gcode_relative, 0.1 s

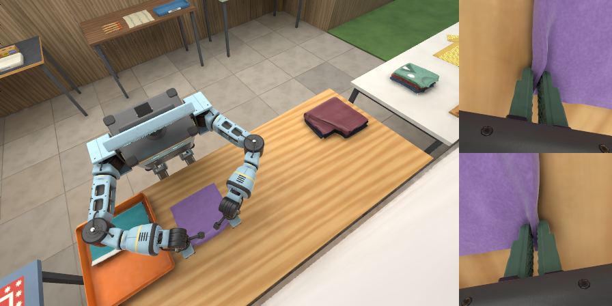R 555 -125 815, -3 0 -100, 100 0 -3, 7. L 558 112 815, -4 0 -100, -100 0 4, 8. Base. Camera 866 10 1874, -52 24 -82, 52 85 -8

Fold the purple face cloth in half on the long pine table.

T1 G91 G1 X0.0 Y0.0 Z0.0 A0.0 B0.0 C0.0 S6.7
T2 G91 G1 X0.0 Y0.0 Z0.0 A0.0 B0.0 C0.0 S7.5
